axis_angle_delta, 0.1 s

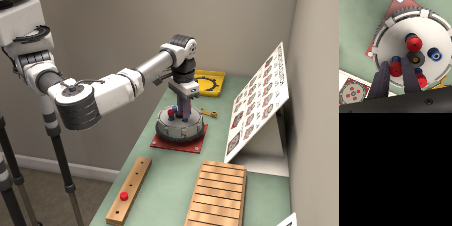R 693 80 117, 0 0 -100, -70 72 0, 20. Base. Camera 895 -813 685, -23 82 -53, 97 25 -3

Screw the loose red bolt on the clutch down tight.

position: -0.1 0.1 0.0; rotation: 0.00 0.00 -1.00 18.8; gripper: 0.0
base: 0.0 0.0 0.0
